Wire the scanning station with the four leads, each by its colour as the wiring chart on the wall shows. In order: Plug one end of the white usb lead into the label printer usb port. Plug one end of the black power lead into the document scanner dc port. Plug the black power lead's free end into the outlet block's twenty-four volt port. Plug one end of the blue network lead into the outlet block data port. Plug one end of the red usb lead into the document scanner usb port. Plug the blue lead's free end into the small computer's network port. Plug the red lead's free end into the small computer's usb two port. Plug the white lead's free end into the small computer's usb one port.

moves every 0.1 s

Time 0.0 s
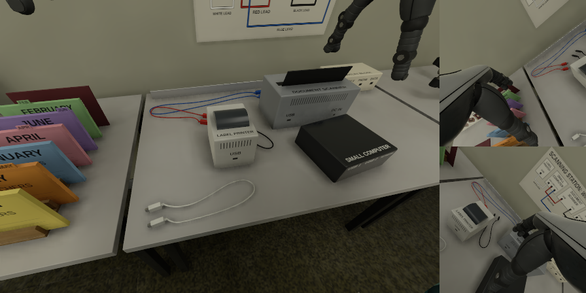C546 R554525322500600500464500593096t515488623i521606624m504606625e613529296 L454505309500600500536500407096t515512623i521394624m504394625e412498255 E479545

hold
R500497499 L500496499
R501489498e500490498 L501489498e502490497
R501480498501500500500e501481495 L502480497501500500500e504482495
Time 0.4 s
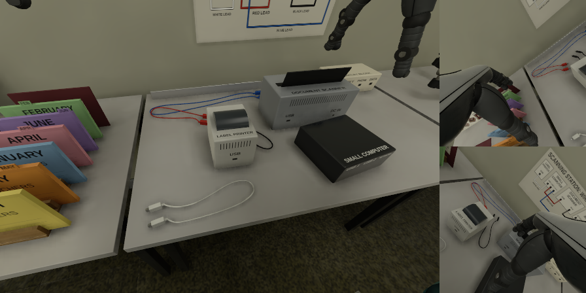C546 R554524322500600500464500593096t515488623i521606624m504606625e613530297 L454504309500600500536500407096t515512623i521394624m504394625e412499255 E479546

R501474497e500476495 L502473497e506478494
R500473499e497477498 L500473499e508479496
R499476502e496478499 L499476502e508481497
R499479502e497480498 L499480502e506483497
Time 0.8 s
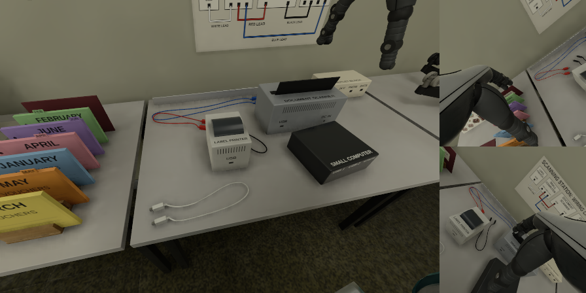C546 R552523327500600501464499593096t515488623i521606624m504606625e610530300 L452503314500600501536500407096t515512623i521394624m504394625e413500258 E479545

R500485502e500484496 L499486502e503486498
R499494502499500500500e502491496 L499494503499500500500e501493499
L499500503
hold
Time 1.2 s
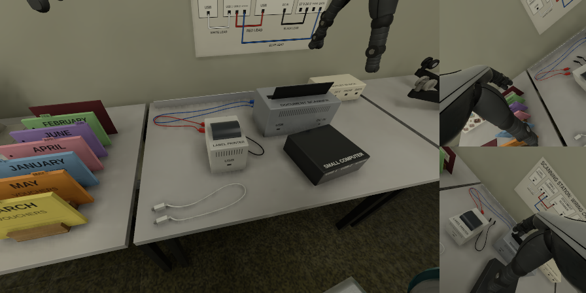C546 R551526330500600500464500593096t515488623i521606624m504606625e609530301 L451506317500600499536499407096t515512623i521394624m504394625e413502260 E479545

hold
hold
E501500
E516505
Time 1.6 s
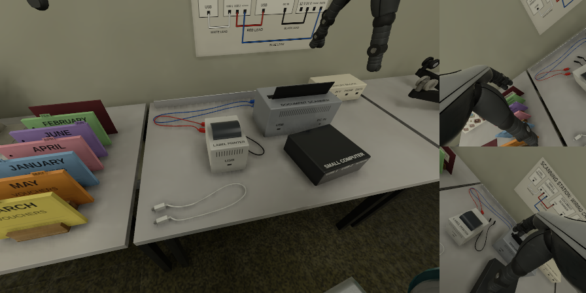C546 R551526330500600500464500593096t515488623i521606624m504606625e609530301 L451505317500600500536500407096t515512623i521394624m504394625e413501261 E479546

L500500500 E543513
E568522
E577524
E563520
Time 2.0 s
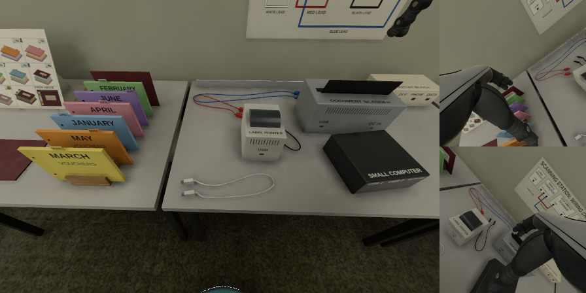C551 R577524313500600500491500600096t515488623i521606624m504606625e625528270 L477504328500600500509500400096t515512623i521394624m504394625e425500284 E495550

hold
hold
hold
hold
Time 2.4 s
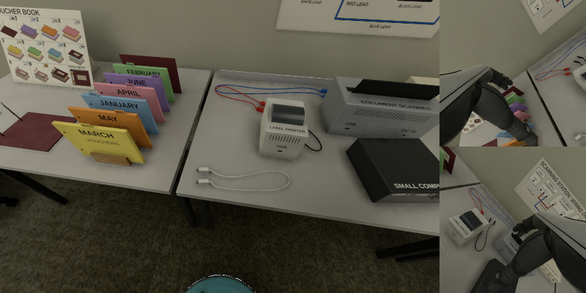C552 R584523307500600500500500600096t515488623i521606624m504606625e628528259 L486503330500600500500500400096t515512623i521394624m504394625e430499291 E500552

hold
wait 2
R499501511t500505501i500495501m500494500e499498502
R497502522501500500500t500511501i500489501m500489500e497496505
R492506531502499501500i500488501m500488500e497497506
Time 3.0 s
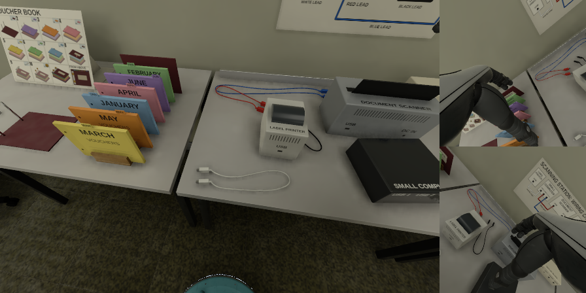C552 R583524313500600500499500600088t515495624i521597626m504599625e627527261 L486503330500600500500500400096t515512623i521394624m504394625e430499291 E500552

R487511535502499501500t500512500i500488500m500488500e495499510
R479518535503499501500t500509500i500493500m500493500
R471523533504498501500t500509501i500495500m500497500
R466527528504498502500t500503500i500499500m500498500
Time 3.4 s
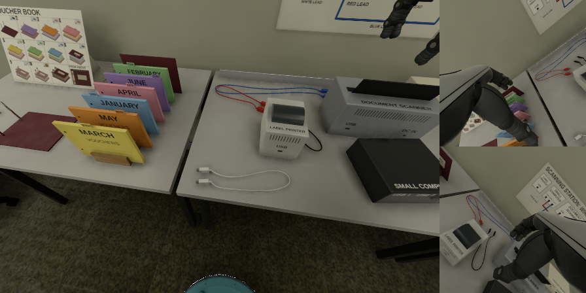C552 R573532327498600504497496600068t515506625i521588626m504590625e624528267 L486503330500600500500500400096t515512623i521394624m504394625e430499291 E500552

R464530522504498502500t500502500i500499500m500499500
R462532515504498502500t501514499i500492500m500495500
R462533511505498502500t500501500i500498500m500498500
R461533508505497503500t500504500i500497500m500497500
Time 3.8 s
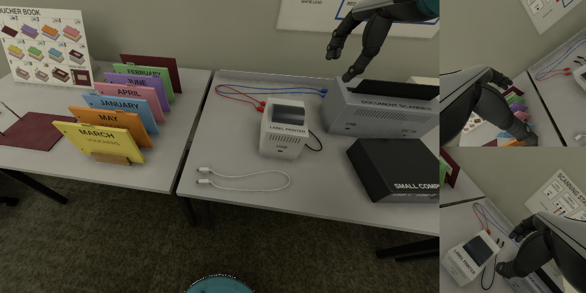C552 R557546334495599510494490599057t516513625i521584626m504587625e619533274 L486503330500600500500500400096t515512623i521394624m504394625e430499291 E500552

R461534505504497503500t499494500i500502500
R460534502504498502500
R460533500505498502500m500499500
R460532499505497503500
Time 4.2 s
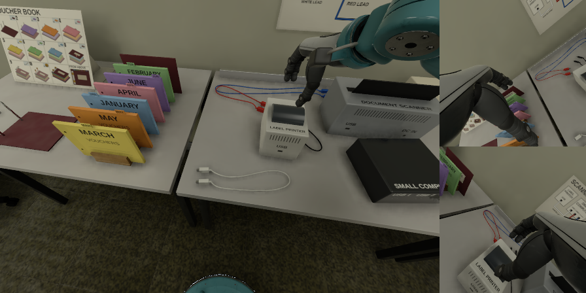C552 R539560335492598516491483598062t515509624i521585626m504586625e613541281 L486503330500600500500500400096t515512623i521394624m504394625e430499291 E500552

R460533497504497503500
R460534495504497503500
R460534493505498503500
R461533491505498503500
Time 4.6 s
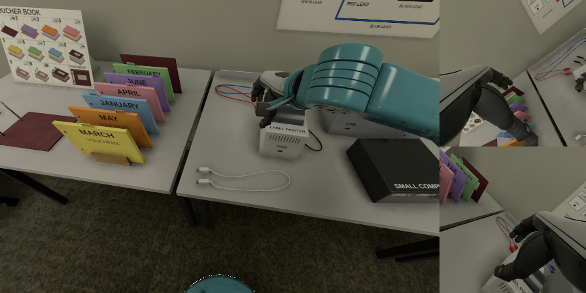C552 R524572333487597521489477597062t515508624i521585626m504586625e604551287 L486503330500600500500500400096t515512623i521394624m504394625e430499291 E500552

R462532490504498503500
R462533488503497503500
R462533484503497502500e472523507
R463532480504498502500e471523505
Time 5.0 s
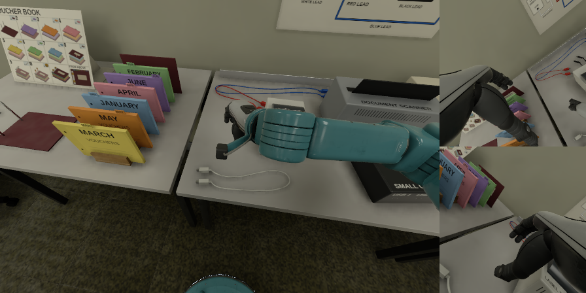C552 R508586328483595525486472595062t515508624i521585626m504586625e592562291 L486503330500600500500500400096t515512623i521394624m504394625e430499291 E500552

R465530476504499502500e471524502
R469528472503498502500e473525499
R474526470502498502500e475524497
R480523469e479522495
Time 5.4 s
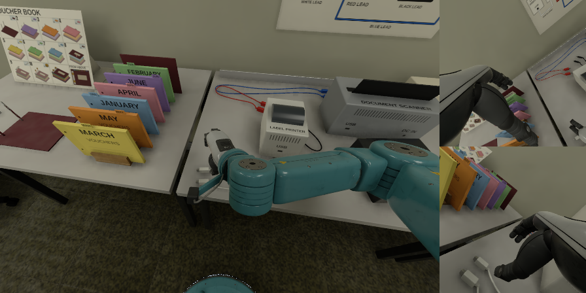C552 R493600315479593530485467593062t515508624i521585626m504586625e580572291 L486503330500600500500500400096t515512623i521394624m504394625e430499291 E500552

R487520470501499501500e484518494
R493519476
R496518484
R498511492500500500500
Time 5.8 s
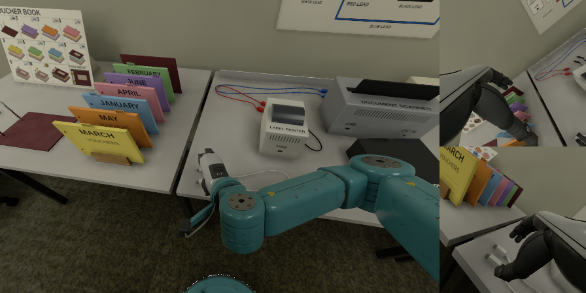C552 R490607306478593530484466593062t515508624i521585626m504586625e575579288 L486503330500600500500500400096t515512623i521394624m504394625e430499291 E500552

hold
hold
R501500500
Rt500508500i500503500m500503500
R500500500t500522500
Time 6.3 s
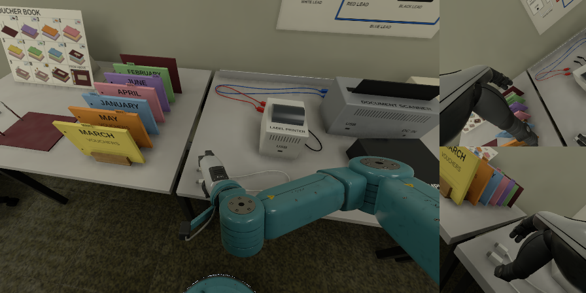C552 R490608306478593531484466593062t515509624i521586626m504586625e575580288 L486503330500600500500500400096t515512623i521394624m504394625e430499291 E500552

Rt499523500
Rt500522499
Rt502522497
Rt503521496
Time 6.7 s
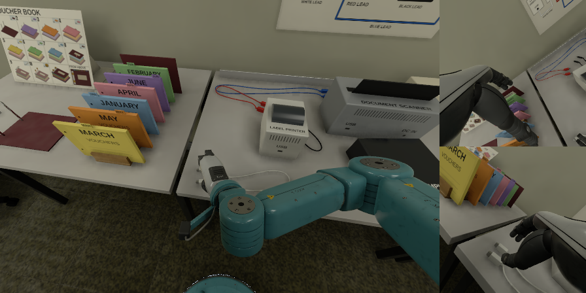C552 R490608306478593530484466593037t515536624i521588626m504588625e575580288 L486503330500600500500500400096t515512623i521394624m504394625e430499291 E500552

Rt503515496
hold
hold
hold
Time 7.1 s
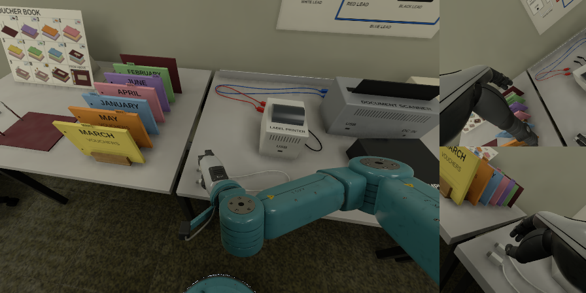C552 R490608306478593530484466593023t518551620i521588626m504588625e575580288 L486503330500600500500500400096t515512623i521394624m504394625e430499291 E500552

R499511499500504500500
R498522497500508500500
R498527496500508500500e489515491
R499525498500506500500e492511493
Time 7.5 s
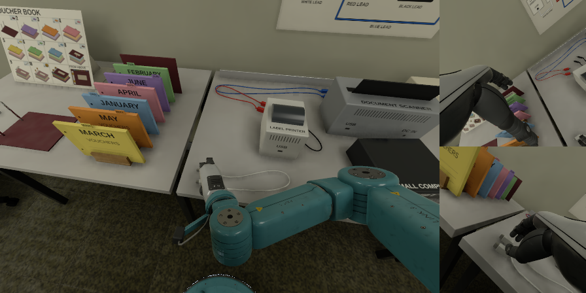C552 R490616305481593532493466594022t518551620i521588626m504588625e572584285 L486503330500600500500500400096t515512623i521394624m504394625e430499291 E500552

R500520499500504500500e496508494
R500515499e500505495
R500508500
hold
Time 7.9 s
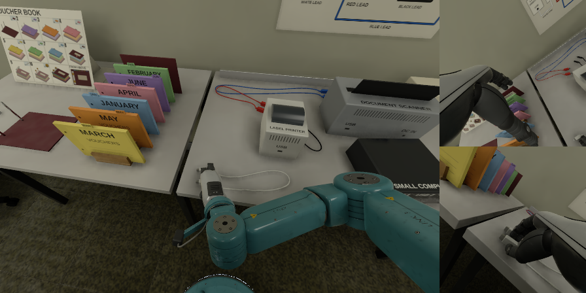C552 R490622305482593533496466594022t518551620i521588626m504588625e571587283 L486503330500600500500500400096t515512623i521394624m504394625e430499291 E500552

hold
Rt500502499i500493500m500493500
Ri501487500m500489501
Rt501507497i502488501m499489501
Rt501506497i502484498m500485496
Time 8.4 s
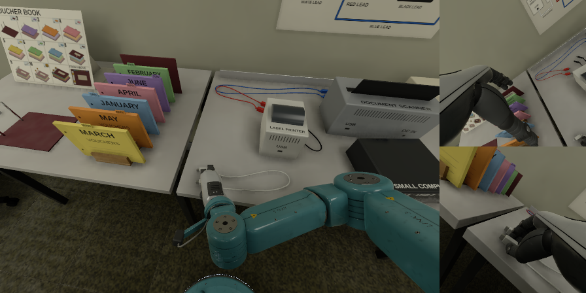C552 R490622305482593533495466594010t518553619i522578626m504579626e571587283 L486503330500600500500500400096t515512623i521394624m504394625e430499291 E500552

Rt501506497i501484498m500485496
Rt502508494i500484497m500485495
Rt501511493i499485497m500486495
Rt501515490i499485496m501486494
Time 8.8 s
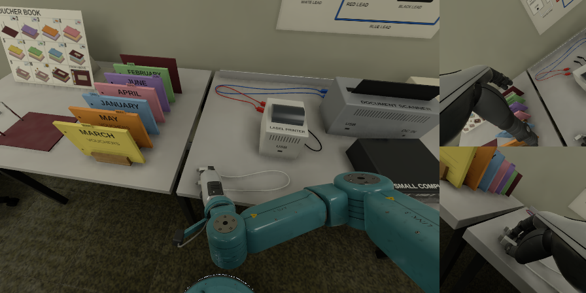C552 R490622305482593533495466594005t520551619i524572626m503570624e571587283 L486503330500600500500500400096t515512623i521394624m504394625e430499291 E500552

Rt500521487m501486494
Rt499524485m501487495
Rt498524485
hold
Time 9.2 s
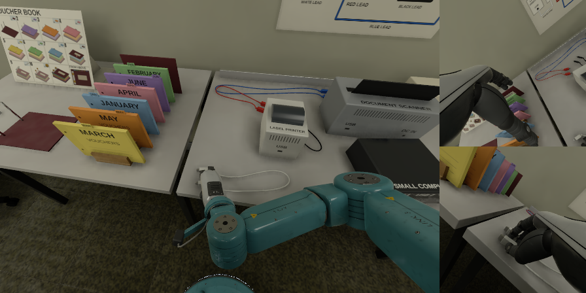C552 R490622305482593533495466594004t519552619i524573625m503570624e571587283 L486503330500600500500500400096t515512623i521394624m504394625e430499291 E500552

Lt500494501m500508500
Lt498488502i501501500m500516501
Lt498474503
Lt497469502i500502501m500511500
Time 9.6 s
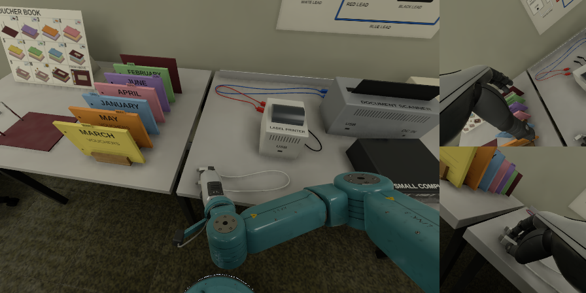C552 R490622305482593533495466594004t519553619i524573625m503571624e571587283 L486503330500600500500500400084t514500625i522396624m504407626e430499291 E500552

Lt500469500i500506501
Lt502470497
Lt504472494i500504500
Lt504477494i500505500
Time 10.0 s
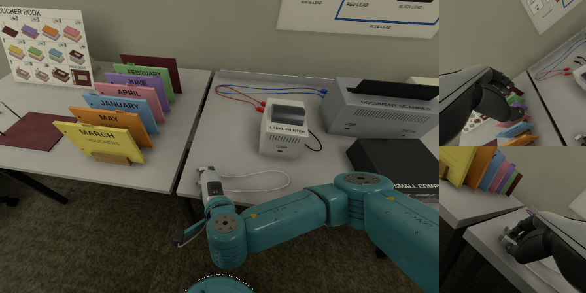C552 R490622305482593533495466594004t519553619i524573625m503571624e571587283 L486503330500600500500500400042t515463624i522402625m504412626e430499291 E500552

Lt503486496i500506500
Li500507500
Li499507500
hold
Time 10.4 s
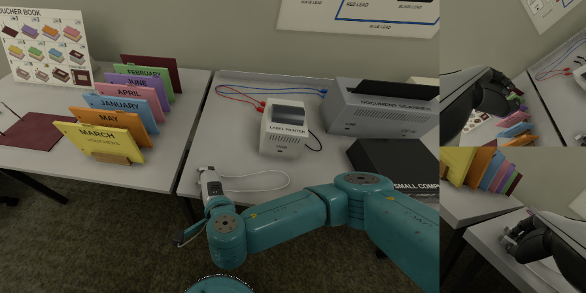C552 R490622305482593533495466594004t519553619i524573625m503571624e571587283 L486503330500600500500500400024t518450620i521409625m504412626e430499291 E500552

hold
R505494501 Li500501500
R510488502
R516486503497504500500
